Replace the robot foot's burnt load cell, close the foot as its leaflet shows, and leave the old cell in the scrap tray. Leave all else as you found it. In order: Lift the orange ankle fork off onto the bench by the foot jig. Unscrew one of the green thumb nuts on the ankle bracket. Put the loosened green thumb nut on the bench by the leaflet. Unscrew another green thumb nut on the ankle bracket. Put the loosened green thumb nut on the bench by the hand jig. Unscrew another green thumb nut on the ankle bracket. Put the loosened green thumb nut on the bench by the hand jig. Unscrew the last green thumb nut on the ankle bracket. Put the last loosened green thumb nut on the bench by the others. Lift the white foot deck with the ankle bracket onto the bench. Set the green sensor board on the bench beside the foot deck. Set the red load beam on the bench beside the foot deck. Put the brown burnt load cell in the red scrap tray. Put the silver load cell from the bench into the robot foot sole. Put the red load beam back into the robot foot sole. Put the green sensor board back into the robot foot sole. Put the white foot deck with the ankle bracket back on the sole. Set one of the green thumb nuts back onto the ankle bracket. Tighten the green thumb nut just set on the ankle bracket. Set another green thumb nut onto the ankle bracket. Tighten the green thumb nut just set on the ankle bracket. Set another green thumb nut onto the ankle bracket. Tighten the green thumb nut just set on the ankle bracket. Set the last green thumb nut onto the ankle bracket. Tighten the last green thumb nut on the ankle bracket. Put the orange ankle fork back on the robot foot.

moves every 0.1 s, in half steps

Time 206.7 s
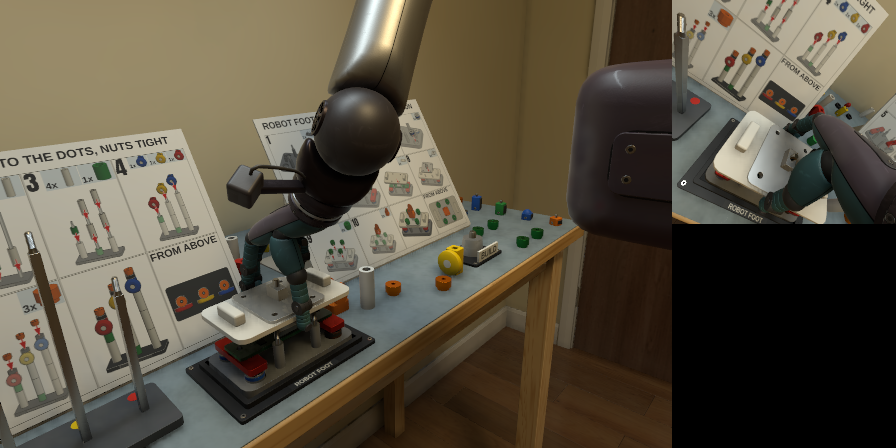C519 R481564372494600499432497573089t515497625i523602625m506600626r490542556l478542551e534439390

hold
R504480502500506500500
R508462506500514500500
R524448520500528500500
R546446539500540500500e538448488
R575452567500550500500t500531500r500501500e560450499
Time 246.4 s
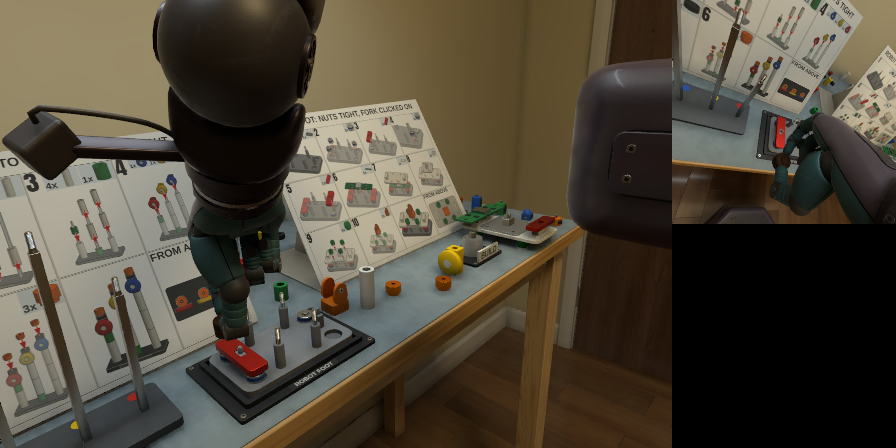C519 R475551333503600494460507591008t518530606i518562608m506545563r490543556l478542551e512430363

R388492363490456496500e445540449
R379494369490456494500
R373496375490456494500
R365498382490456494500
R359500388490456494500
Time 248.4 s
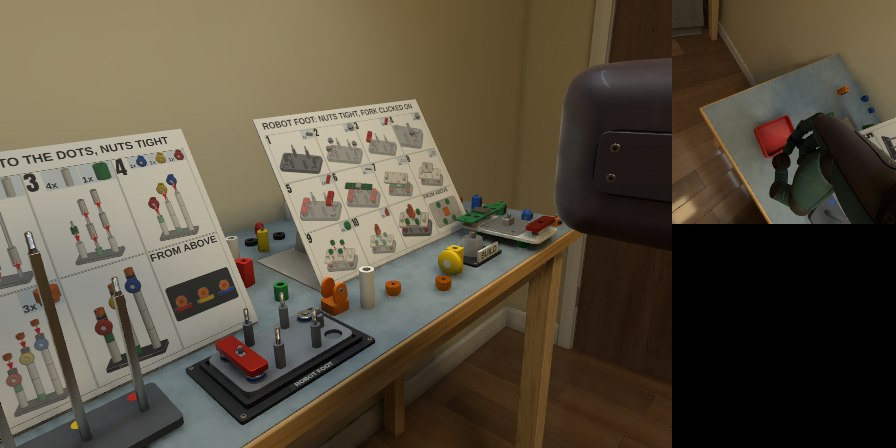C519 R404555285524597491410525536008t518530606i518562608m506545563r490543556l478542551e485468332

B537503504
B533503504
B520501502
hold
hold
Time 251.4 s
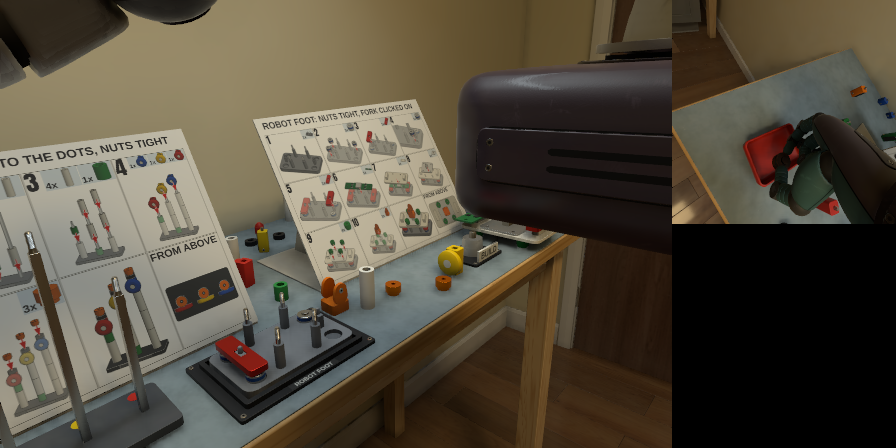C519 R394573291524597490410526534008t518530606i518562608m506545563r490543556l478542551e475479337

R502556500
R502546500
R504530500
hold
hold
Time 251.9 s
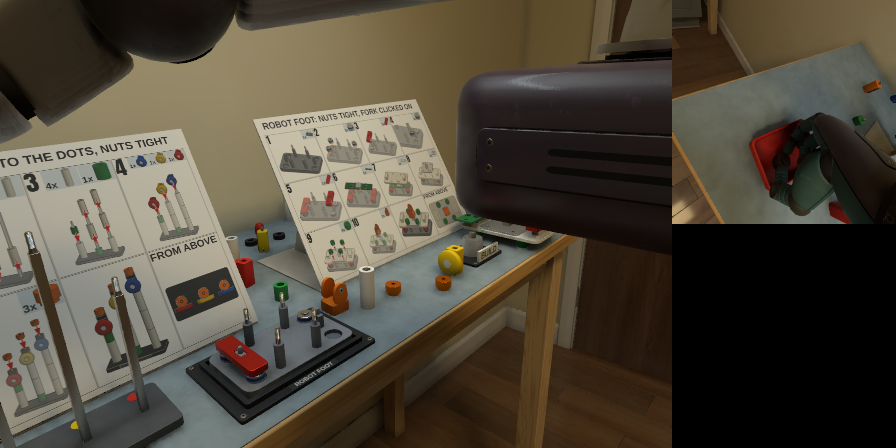C519 R394581291524597491410526534008t518530606i518562608m506545563r490543556l478542551e475485334

hold
hold
Rt500503498i501494497
Rt500501499i500498499
Rt500499500i500501500
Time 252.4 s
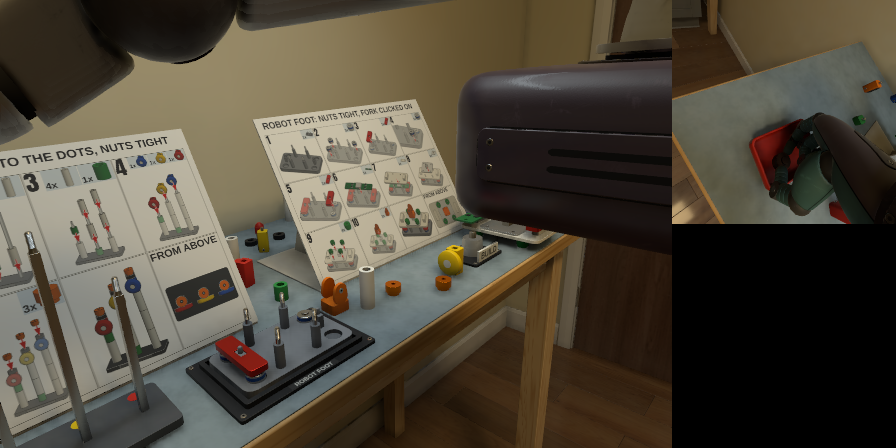C519 R394581291524597491410526534008t518530606i518562608m506545563r490543556l478542551e475485334

Rt500496501i500503500
Rt500495500i500505500
Ri499505500m500500501
Rm500499505r500500503l500500503
Rt499500500m500498507r500498506l501498505
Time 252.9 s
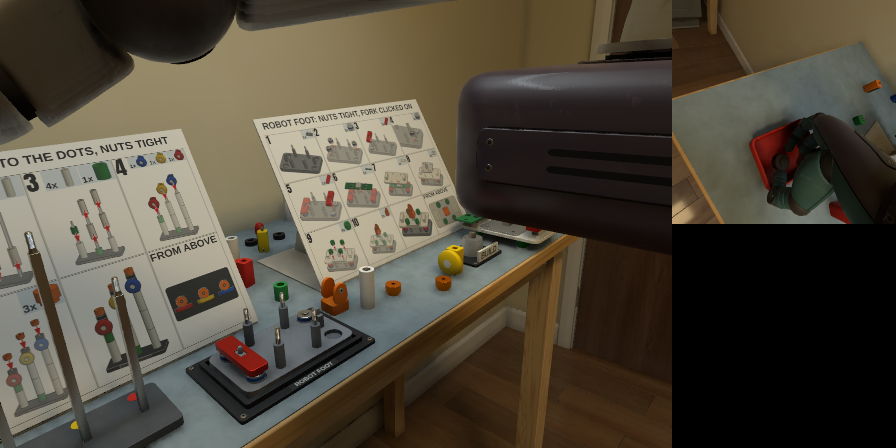C519 R394581291524597491410526534016t518525606i517568608m506544565r490543558l478542553e475485334

R502494500m500498508r500496505l501497505
R502482500m500500506r500498505l501498504
R502470500m500501504r500501503l500500503
R504458500m500501503r500501503l500500502
R504452500r500500502l500500502
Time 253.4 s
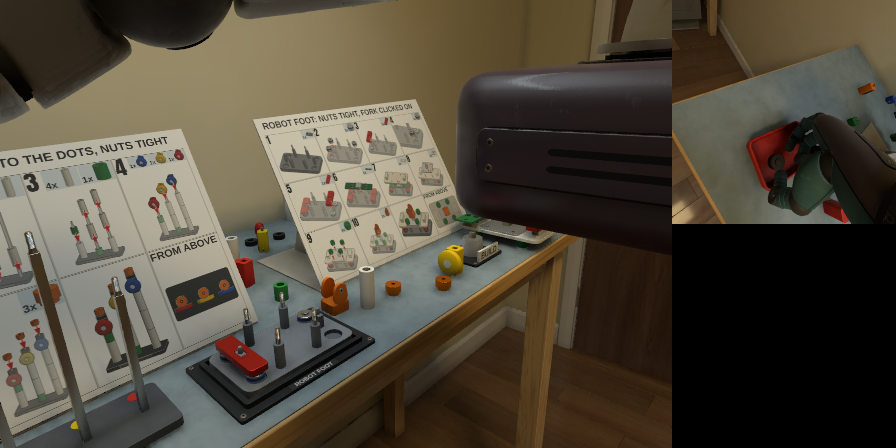C519 R394577291524597491410526534015t517526607i517568608m506544574r490541564l478539558e475483335

R506444500
R512436500r500499501
R536424498500500502500
R566416499500498504500r500500501
R604418503502498506500
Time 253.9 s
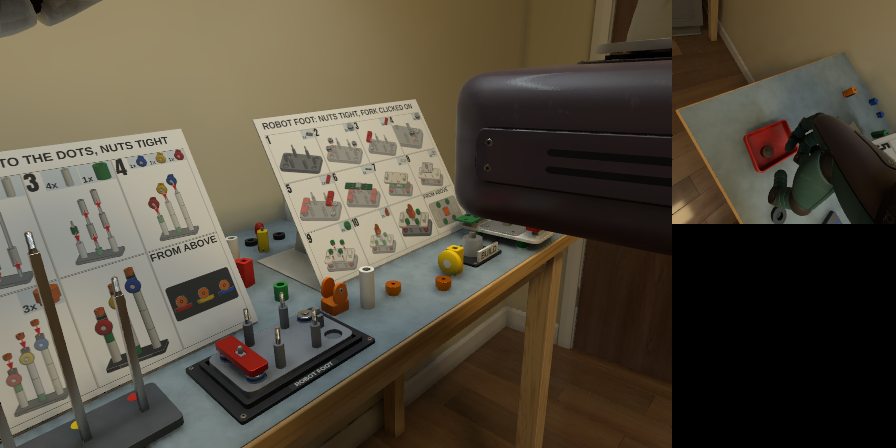C519 R400563291523597491409524533015t517526607i517568608m506544574r490540566l478539559e475471341

R636428512502498506500
R658442522504498506500
R668454534504498506500
R669466548504498506500
R667474562504498506500
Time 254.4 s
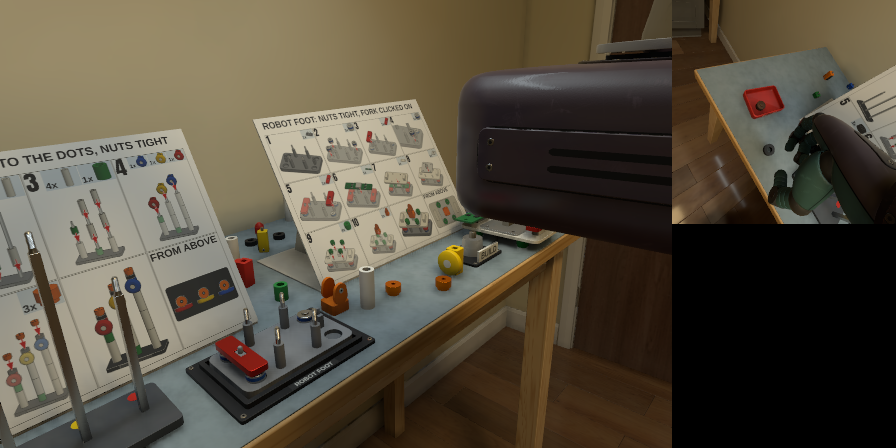C519 R430552296517598493407518533015t517526607i517568608m506544574r490540566l478539559e483447355

R661480578502498506500
R653484592502498506500e563430571
R641488608502498506500e569440577
R631492619504498506500e575450583
R615494631504498506500e583456587
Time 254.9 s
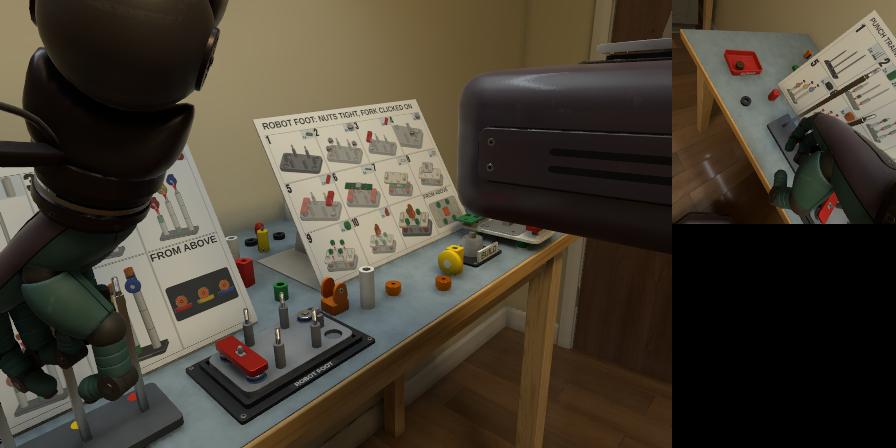C519 R459550316512599496406512532015t517526607i517568608m506544574r490540566l478539559e496432370

R602498641504498506500e593462593
R586498651502498508500e605468595
R574500657502498508500e617472595
R558502663502498508500e627478591
R546504667502498506500e635484582
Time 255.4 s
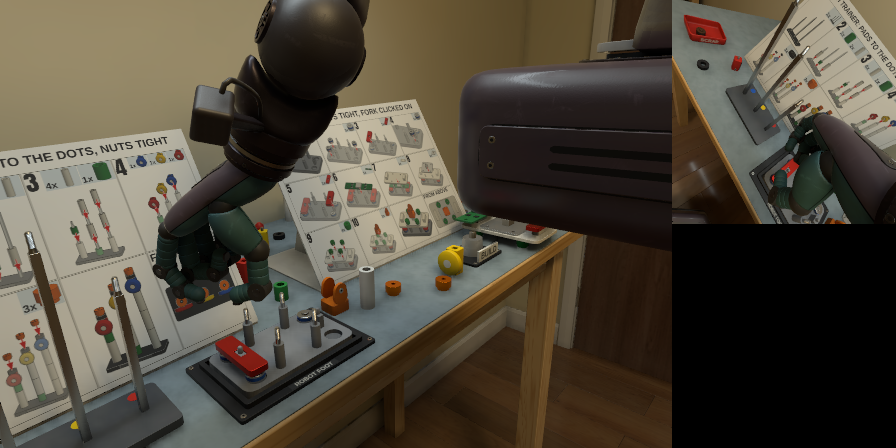C519 R474550347506600497405507531015t517526607i517568608m506544574r490540566l478539559e518426389

R534506668502498506500
R526508670502498506500
R516512668504498506500
R508516660504498506500
R503520634504498506500
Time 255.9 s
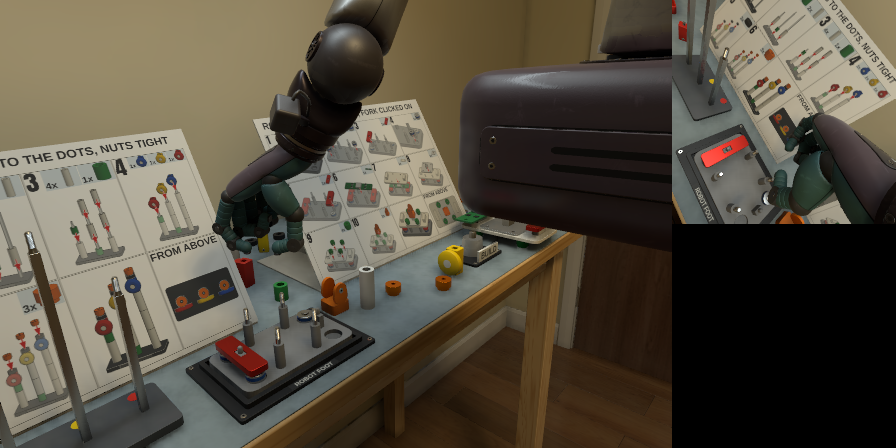C519 R477552381502600499404502529015t517526607i517568608m506544574r490540566l478539559e542425400

R499524604502500506500
R499518562
R500510532
hold
hold
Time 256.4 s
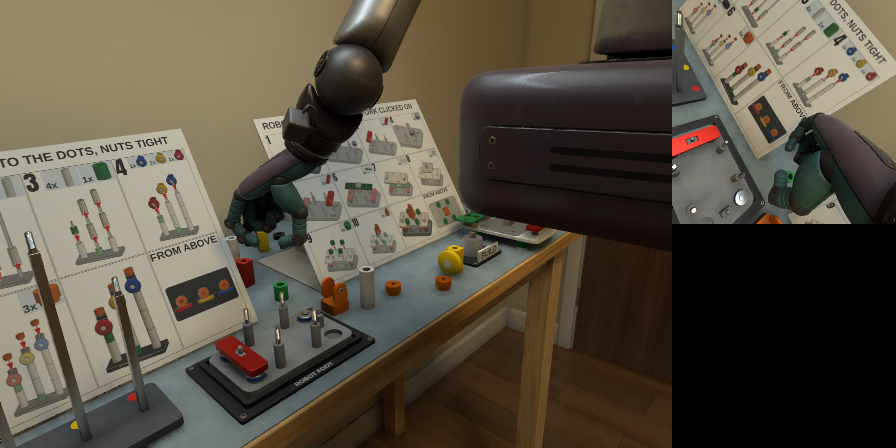C519 R477555391500600500404500529015t517526607i517568608m506544574r490540566l478539559e549429405

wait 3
R500500498
hold
R500500498
hold
hold
B500496500
B500483500
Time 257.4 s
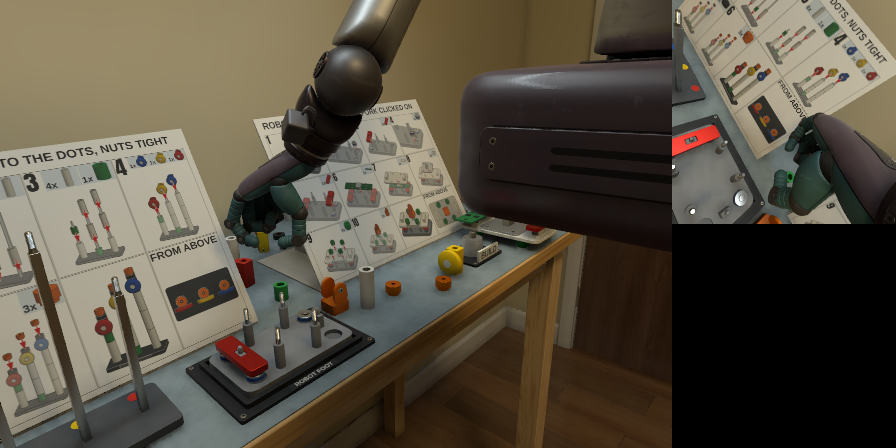C519 R477555392500600500404500529015t517526607i517568608m506544574r490540566l478539559e549430405

B500470500
R508498504 B501464500
B501469500
B500484500
hold
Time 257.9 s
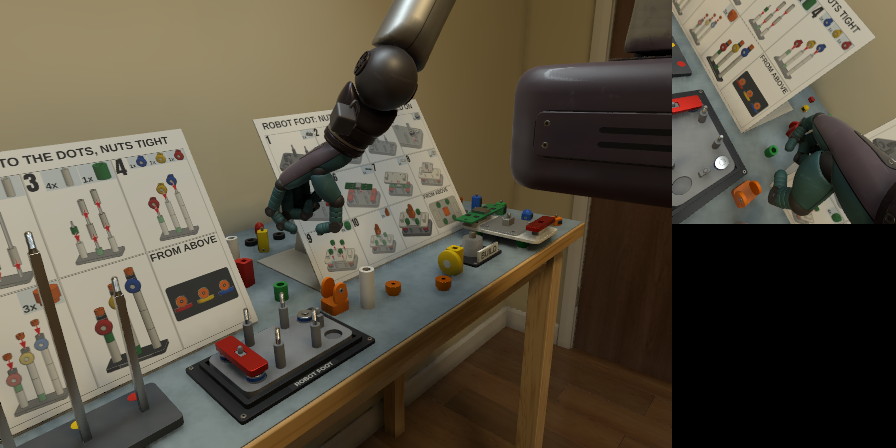C519 R488555403500600499404500530015t517526607i517568608m506544574r490540566l478539559e559430416

hold
hold
hold
hold
hold
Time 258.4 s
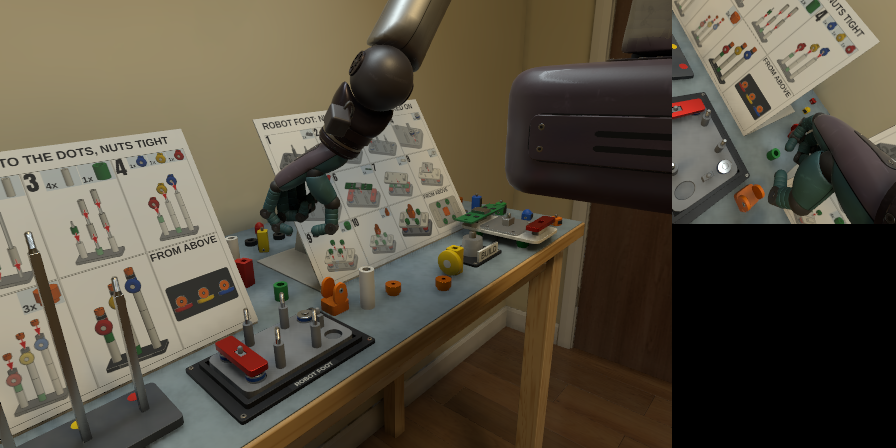C519 R487555401500600500404500529015t517526607i517568608m506544574r490540566l478539559e559430415

hold
hold
R502488498t500499500i500501500
R502476498
R502466498
R502458500t500499500
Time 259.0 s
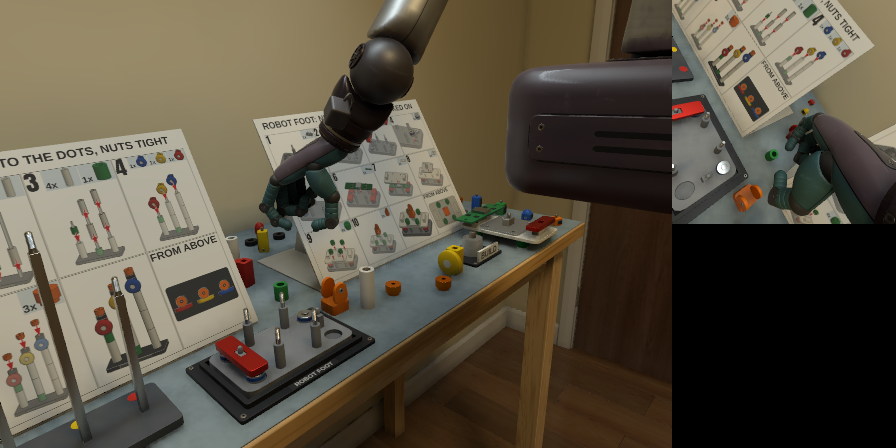C519 R487552401500600500404500529016t517525607i517569608m506544574r490540566l478539559e559427413

R502434500
R504404502
R506370504
R512348510
R524338524
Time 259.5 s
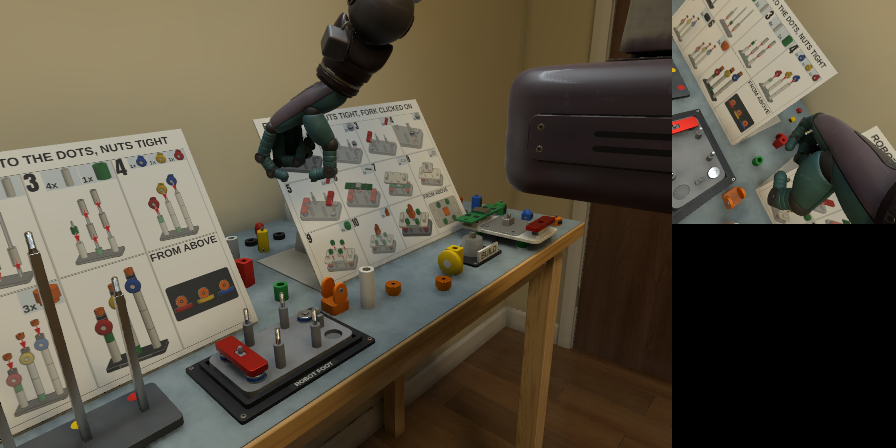C519 R488533402500600500404500529017t517524607i517569608m506544574r490540566l478539559e564407396

R538340542
R557356567
R573374587e567456401
R589400607e559478437
R599422619e550492469
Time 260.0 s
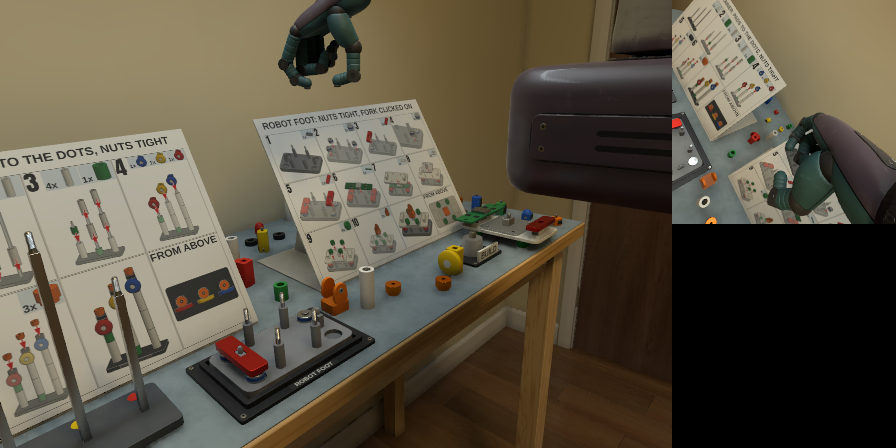C519 R499505416500600500404500530017t517524607i517569608m506544574r490540566l478539559e578393372

R607444629e548506501
R611460633
R615474635
R615482635
R614492637
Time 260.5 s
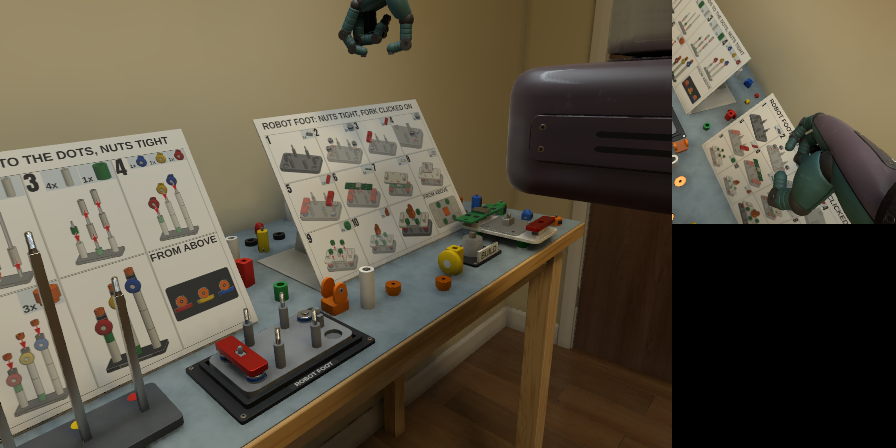C519 R520496442500600500404500529017t517524607i517569608m506544574r490540566l478539559e588396375

R612500637
R613508635
R613516635
R613528633
R611538631
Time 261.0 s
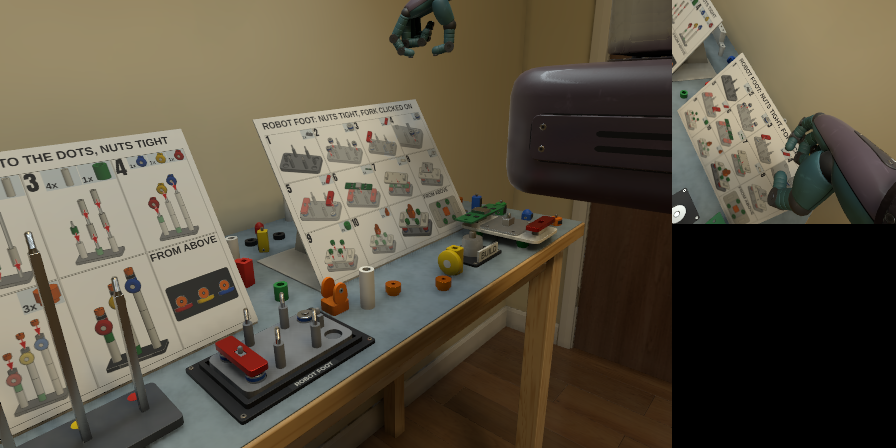C519 R543498470500600499404500529017t517524607i517569608m506544574r490540566l478539559e597407391

R607554627
R601570621
R591594609
R579616593
R561638573
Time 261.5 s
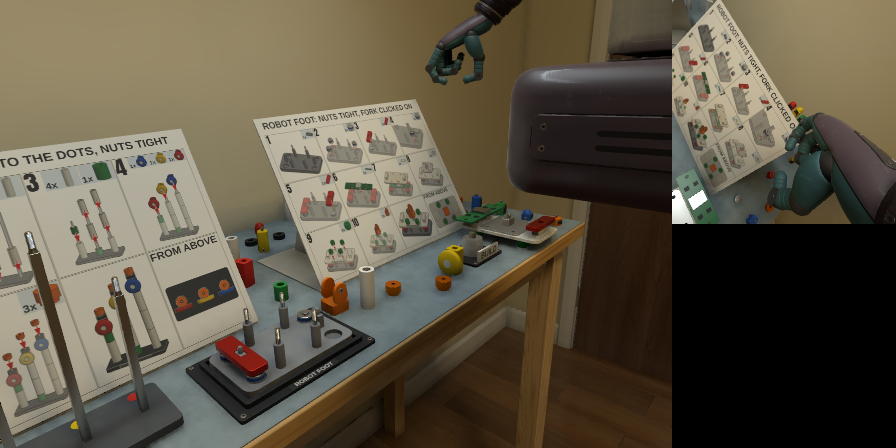C519 R563513494500600499404500529017t517524607i517569608m506544574r490540566l478539559e603428409

R547654553
R532664534
R520668520
R510672510
R506668502
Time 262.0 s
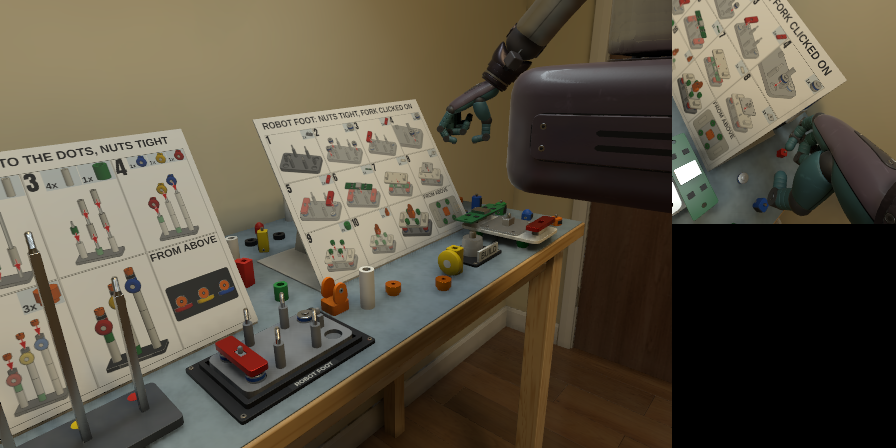C519 R570546502500600499404500529017t517524607i517569608m506544574r490540566l478539559e605453420

R502650498
R500622498
R498578496
R500540496
hold
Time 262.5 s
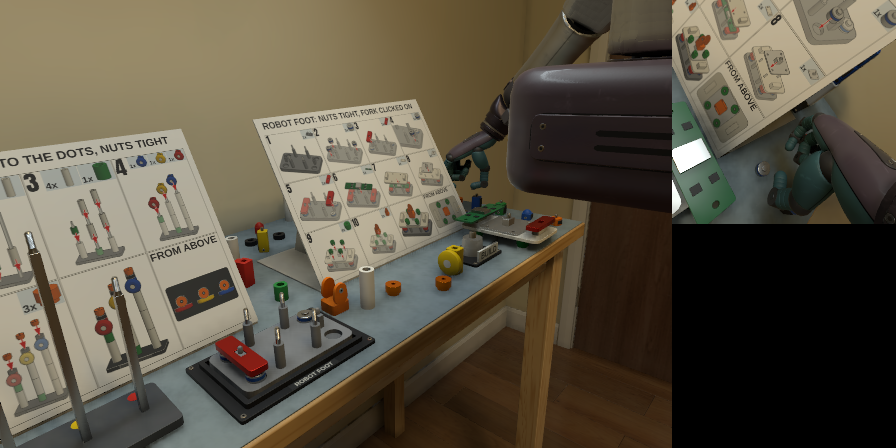C519 R570569503500600499404500529017t517524607i517569608m506544574r490540566l478539559e604470424

hold
R500498498
hold
hold
hold
R498496498
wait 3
R498514494502498500500
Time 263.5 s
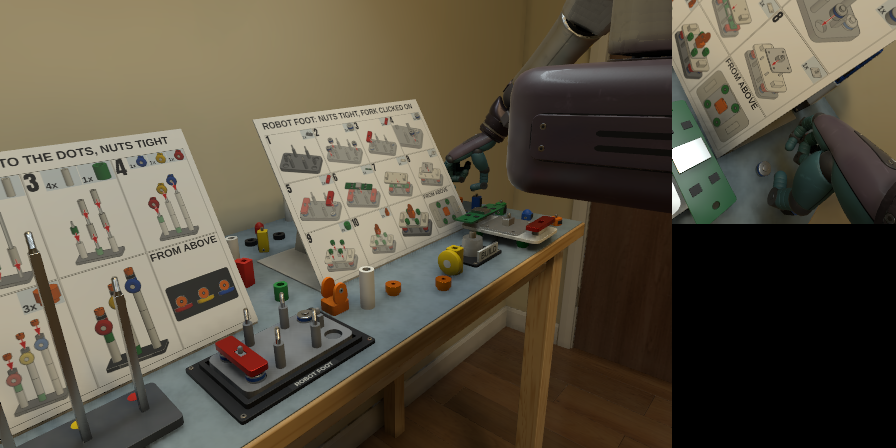C519 R570569503500600500404500529017t517524607i517569608m506544574r490540566l478539559e603471424

R498530494
R498548492
R500558494
R500558496
R500552498
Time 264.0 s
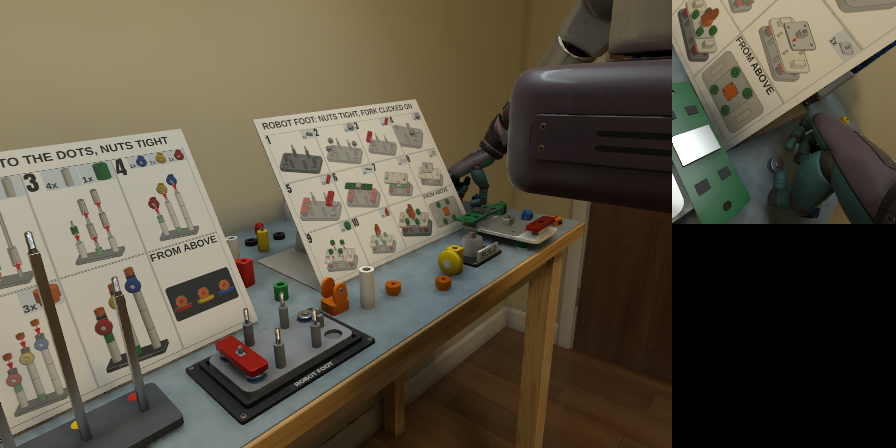C519 R570580502500600500404500529017t517524607i517569608m506544574r490540566l478539559e603478424

R498536498
hold
hold
hold
hold
Rt501505500i501495500
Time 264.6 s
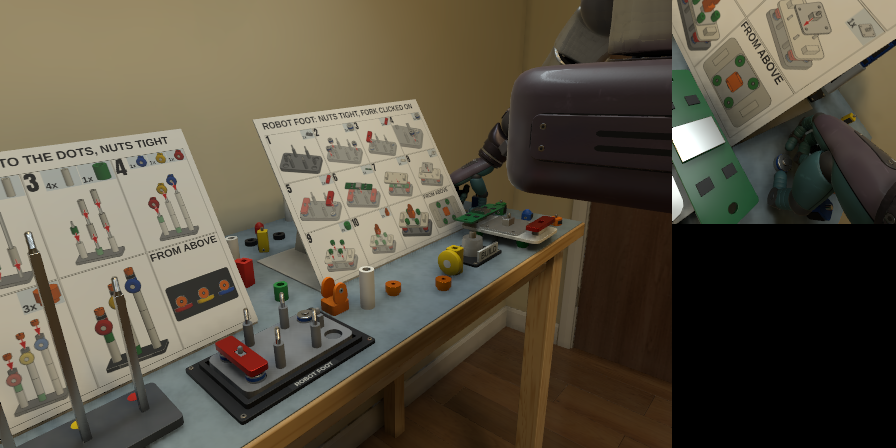C519 R570583502500600500404500529017t517524607i517569608m506544574r490540566l478539559e601482425

hold
Ri500495500
Ri500495500
Rt500501500i501495500
Rt499497499i500499499
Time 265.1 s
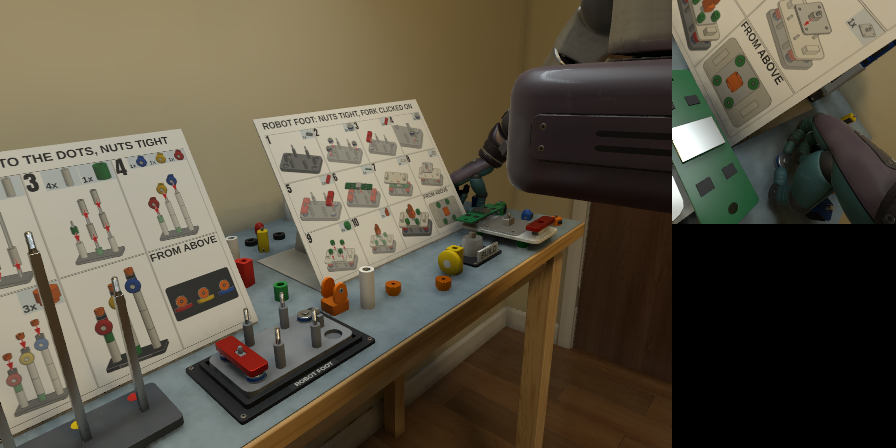C519 R570583502500600500404500529010t518529607i518562609m506544574r490540566l478539559e601482425

Rt499500498i500498498m500500499r500500499
Rt500504498i500496497m500500497r500500497l501500497
R500496496i501495497
R500486496m500500497r500500497
R500474498t500505498i501493498m500500497r500500497l501500498
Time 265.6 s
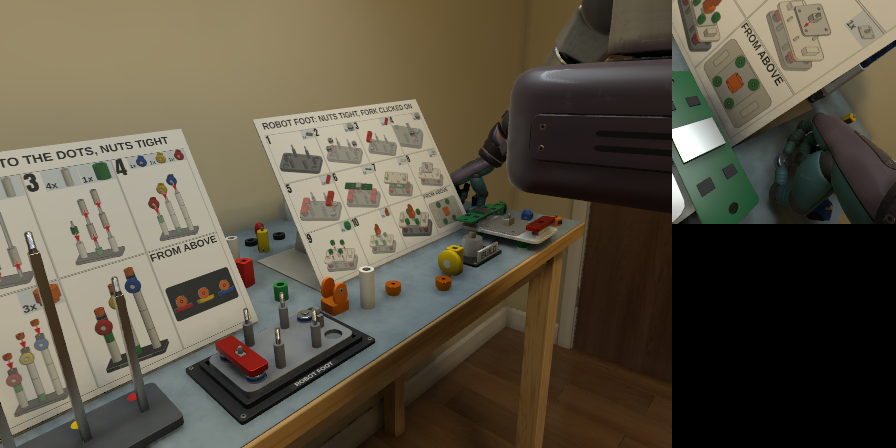C519 R570582502500600500404500529008t518529606i518562607m506544571r490540563l479539557e602482424

R502464498m500500497l501500498
R502456498m500500497r500500497l500500498
R500426496500502500500m500500497r500500497l500500498
R500390498500504500500
R498356496500508500500m500500497r500501497l500501498
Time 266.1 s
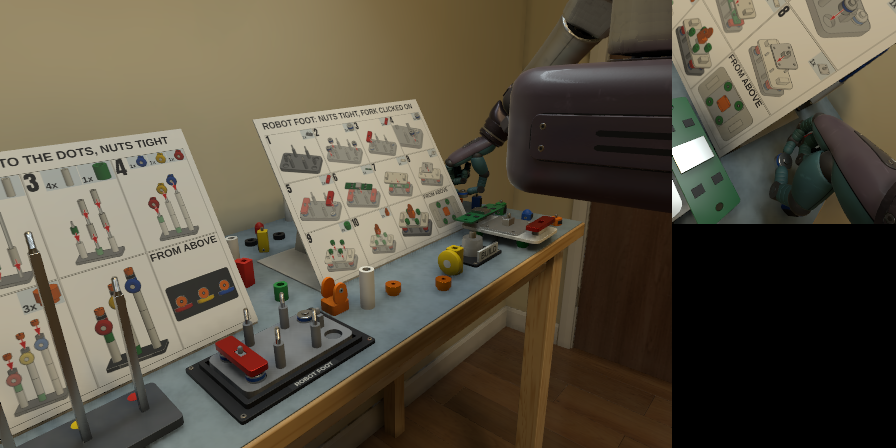C519 R570569502500600501405500530008t518530606i518562608m506544566r490540559l479539554e604471424

R498336494500512500500
R494326490500516500500
R492324484498522500500m500501498r500501499l500501499
R484326472498528500500
R472330458498536500500
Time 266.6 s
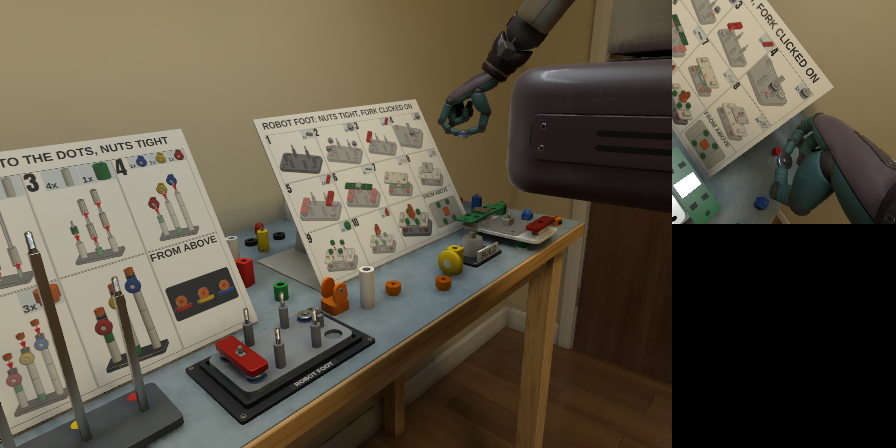C519 R568534500500600500410500543008t518530606i518562608m506545563r490542557l478541552e605442416

R455346433500548500500r499501499l500501499
R439366409500558500500
R423398385500566500500
R413430369500568500500
R410466361498570500500
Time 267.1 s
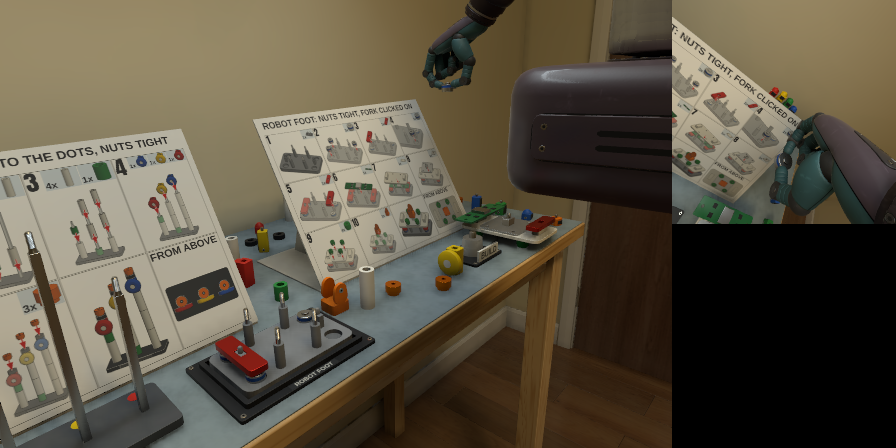C519 R554512481501600500435500576008t518530606i518562608m506545563r490542556l478542551e594410395

R412492361498570500500
R425512379500562500500
R441524405502552500500
R453534425500542500500
R459540436500538502500
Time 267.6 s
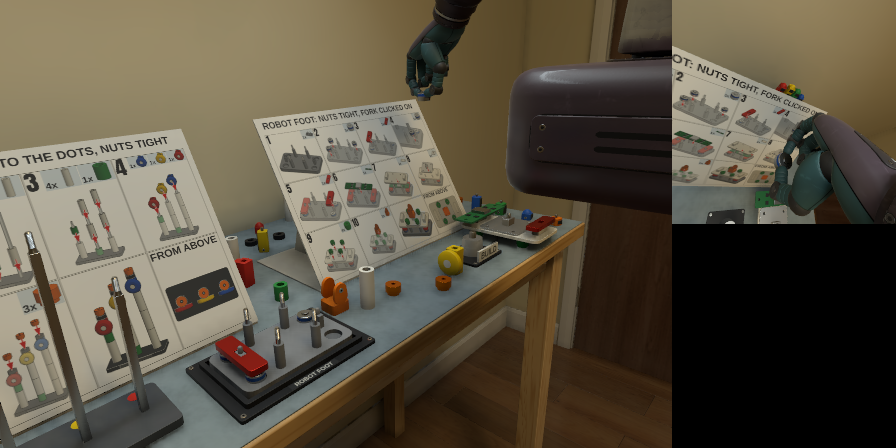C519 R539515460500600499469501595008t518530606i518562608m506545563r490542556l478542551e569397380

R461568440500540500500
R465602442500544500500
R473634454500542498500
R482650470502536498500
R494642482502526498500
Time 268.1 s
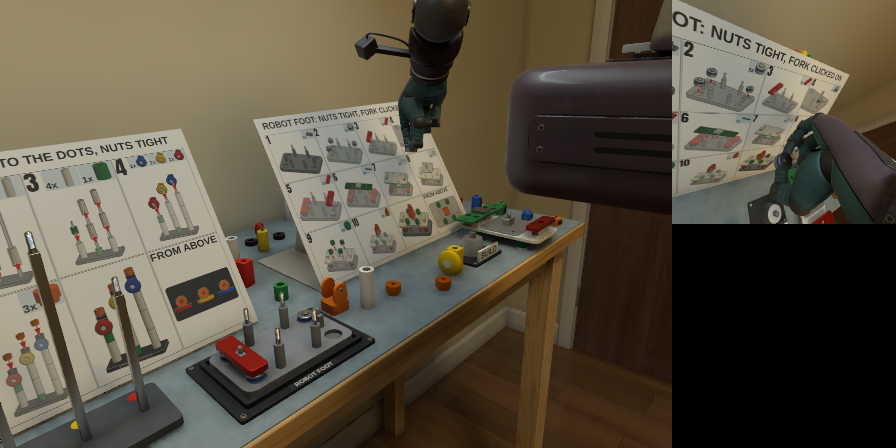C519 R533538451500600499497501600008t518530606i518562608m506545563r490542556l478542551e545405385

R498622490502516500500
R502592494500510500500
R502566496
R500540498
hold
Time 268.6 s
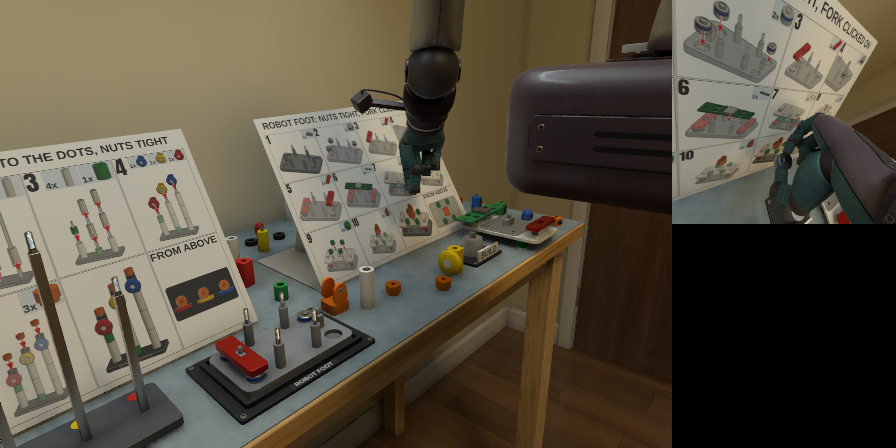C519 R533555450500600499503501600008t518530606i518562608m506545563r490542556l478542551e538418398

R502508498
hold
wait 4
R504500500
hold
hold
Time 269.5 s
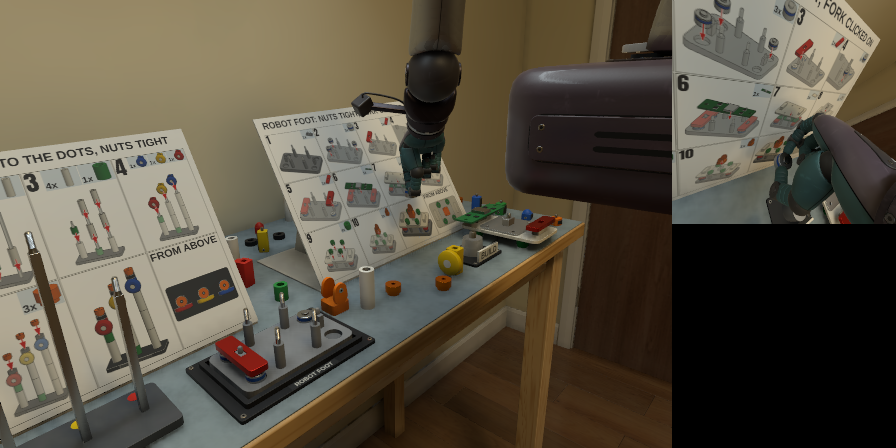C519 R533555450500600500502500600008t518530606i518562608m506545563r490542556l478542551e539419399

hold
hold
B498502500
B490509499
B478520499
R502496492502502500500 B469528499
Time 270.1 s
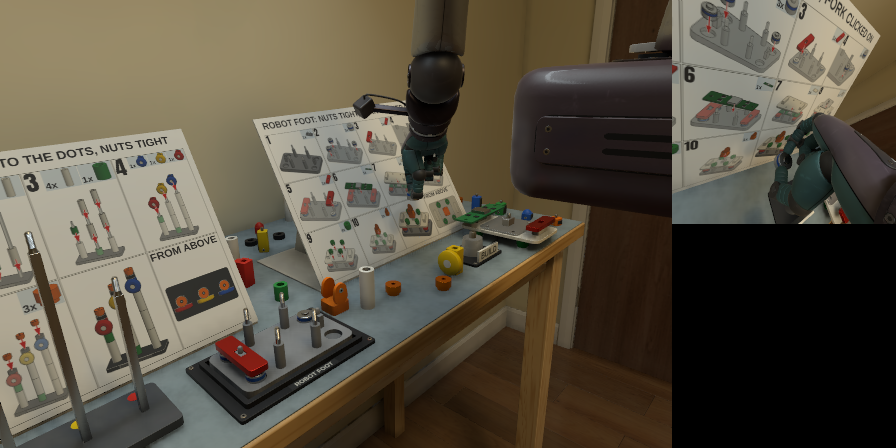C519 R534556445500600499503501600008t518530606i518562608m506545563r490542556l478542551e539419393

B468529499
B473524499
R500502506500500500500 B484515499
hold
hold
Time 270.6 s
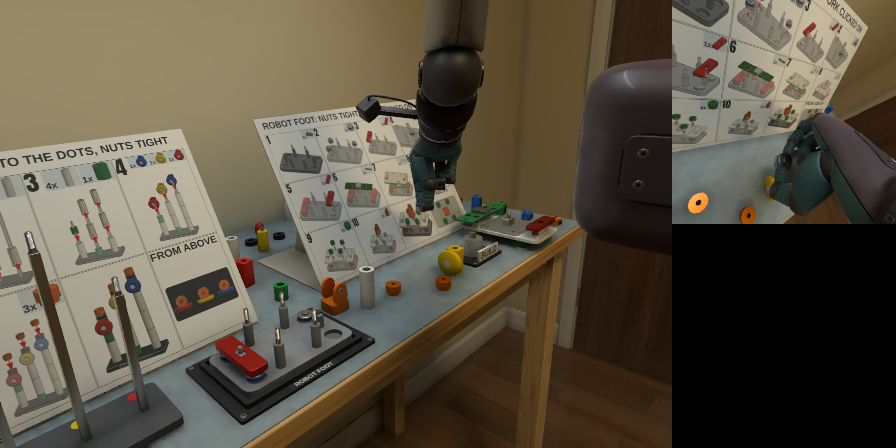C519 R534555428500600500504500600008t518530606i518562608m506545563r490542556l478542551e539419378

hold
hold
hold
hold
hold
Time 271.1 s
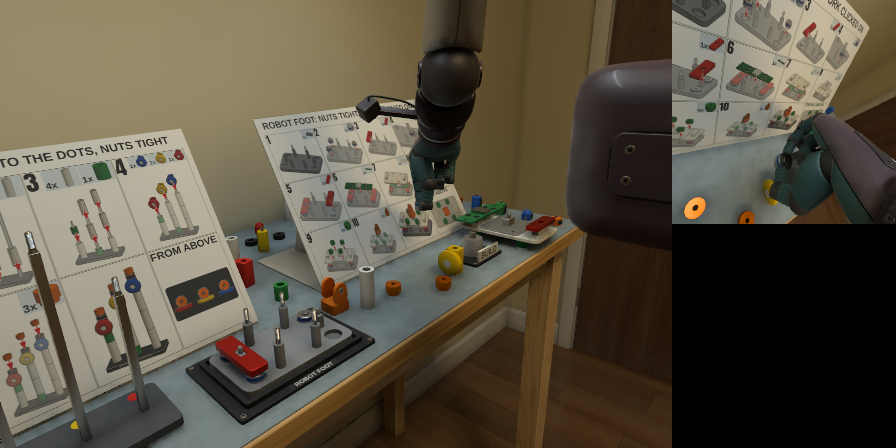C519 R534555429500600500504500600008t518530606i518562608m506545563r490542556l478542551e539419378

hold
R490488484
R476480462
R451476427t499504498i502492496r500501500
R429480395
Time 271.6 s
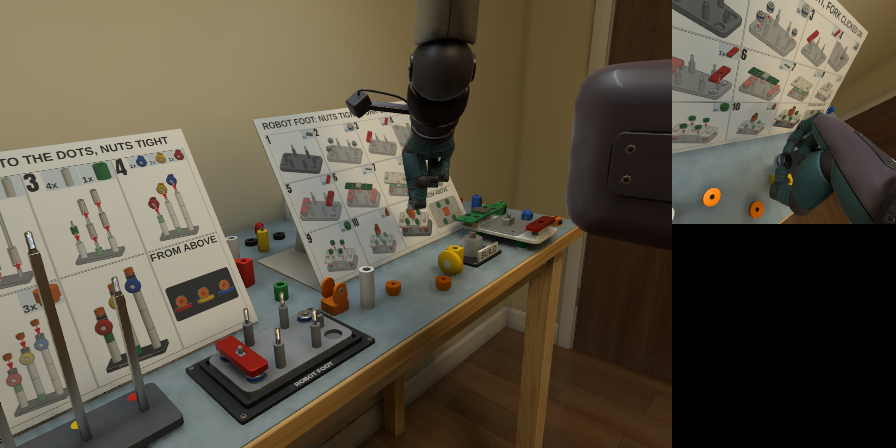C519 R529553422500600500504500600008t517530607i518562608m506545563r490543556l478542551e536417374

R413490371
R404500359
R402514353e415506403
R402526353
R408544357
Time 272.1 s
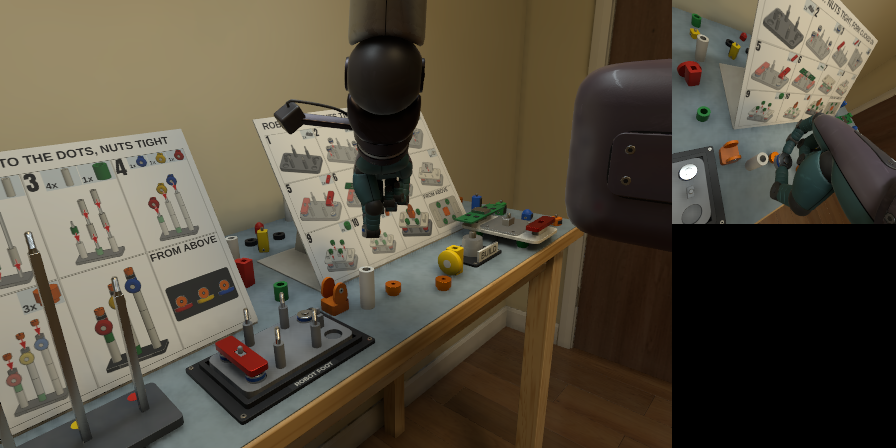C519 R509555395500600500504500600008t517530607i519562608m506545563r490543556l478542551e519416355

R413560367
R433578395
R455590425
R476588460
R490576480
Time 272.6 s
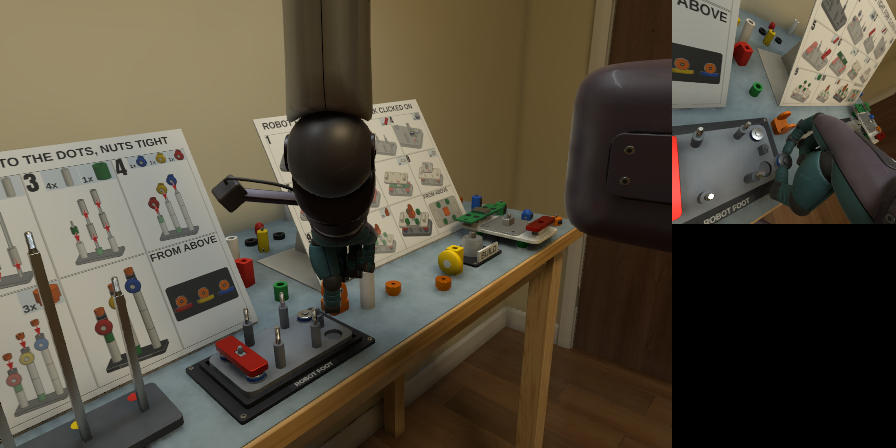C519 R497571378500600500504500600008t517530607i519562608m506545563r490543556l478542551e503430347

R498550492
hold
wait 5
R502498502
hold
hold
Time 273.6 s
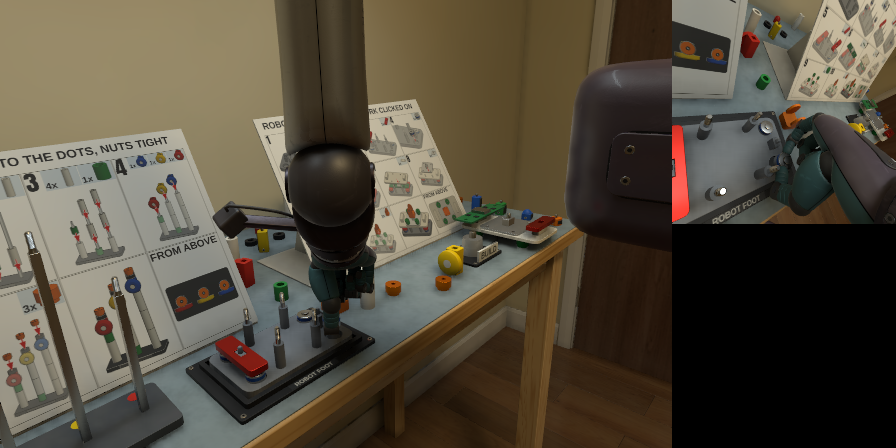C519 R497575377500600500504500600008t517530607i519562608m506545563r490543556l478542551e500436348

R504508502512500500500
R504516502524500500500
R504518500532500500500
R502514500534500500500
R502508500526500500500
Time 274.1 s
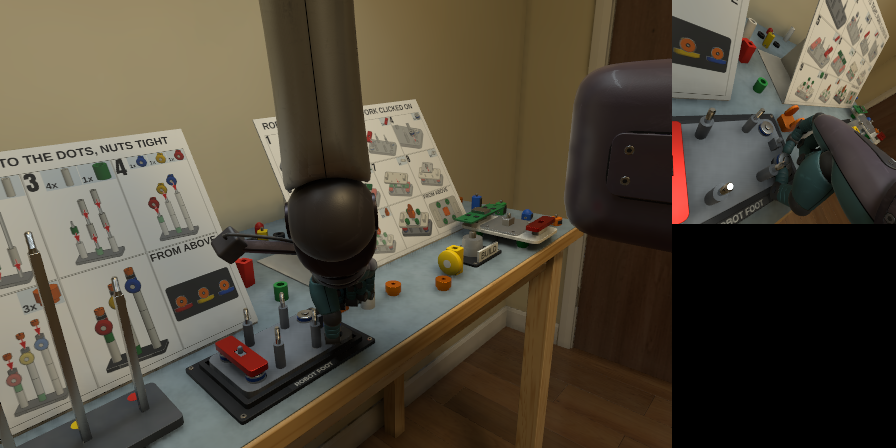C519 R497578378501599514504486599008t517530607i519562608m506545563r490543556l478542551e495443342

R502506500
R502504498
R504502496
R502502492496500500500
R502500492492500500500
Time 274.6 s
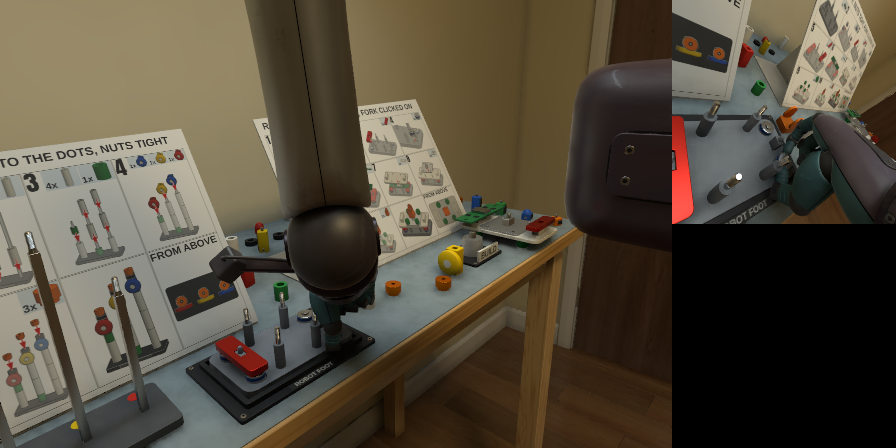C519 R497579378501598520503480598008t517530607i519562608m506545563r490543556l478542551e493447340

R502500496484500500500
R502502500476500502500
R504502506472500502500
R504502506470500502500
R502502506
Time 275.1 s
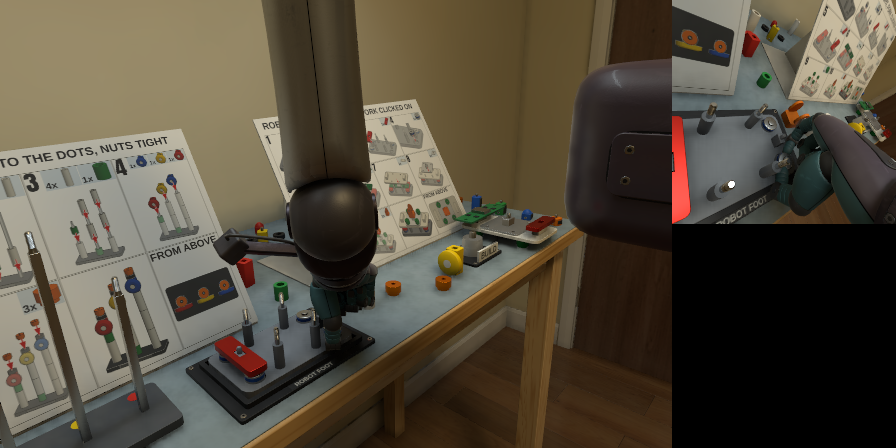C519 R497580377500600505504495600008t517530607i519562608m506545563r490543556l478542551e496442346

R502502504488500500500
R502500502
hold
hold
Rt501503498i500494497
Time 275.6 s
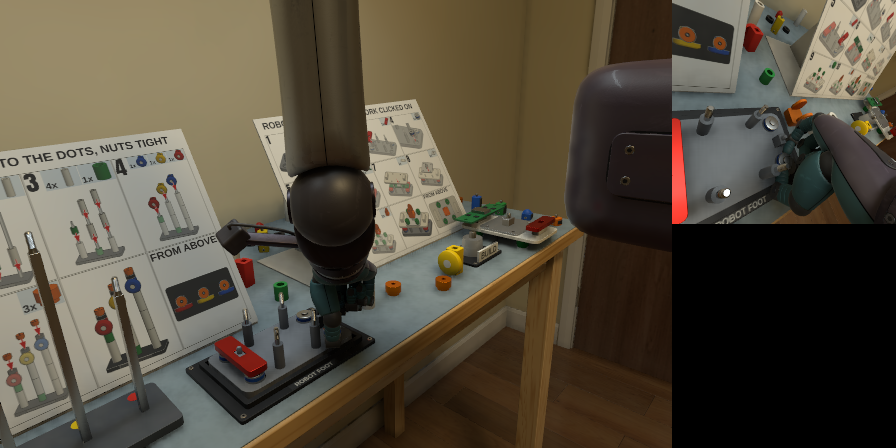C519 R497580377500600500504500600008t517530607i519562608m506545563r490543556l478542551e498441349

Rt500501499i500498499
Rt500499500i500501500
Rt499496500i500503500
Rt499494500i500505500
Rt499493501i499507499m500499505r500498503l501498502
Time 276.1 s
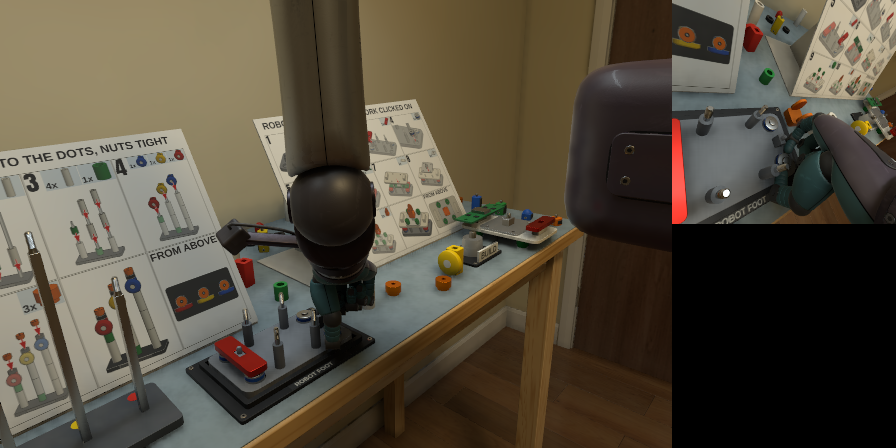C519 R497580377500600500504500600013t517527607i518565608m506545563r490543556l478542551e498441349

Rt500497500i499504500m500498507r500497504l500499503
Rt501500500m500498508r500498506l501498506
R502494500m500500506l500499503
R504478500m500501504
R504458500i500500499r500500502l501499503
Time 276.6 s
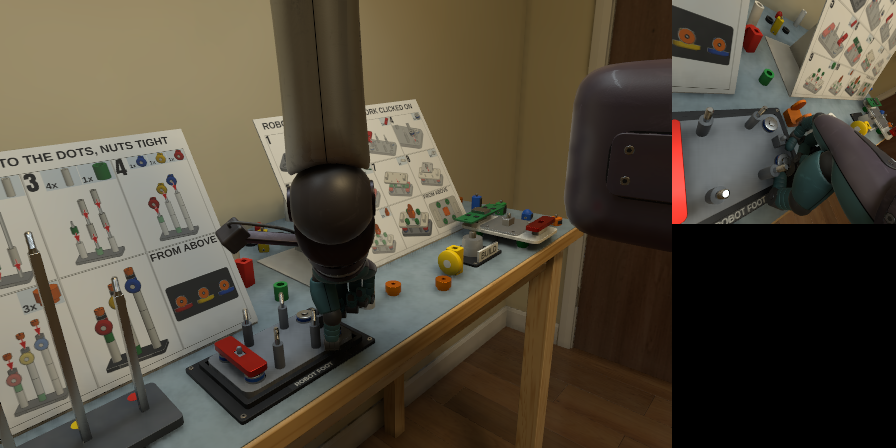C519 R497579377500600500504500600017t517524607i517569608m506543573r490540562l478540556e498440349

R504442500m500500502r500500502l501499503
R502438498r500500502
R502454498r500500502l500500502
R502474498r500500502
hold
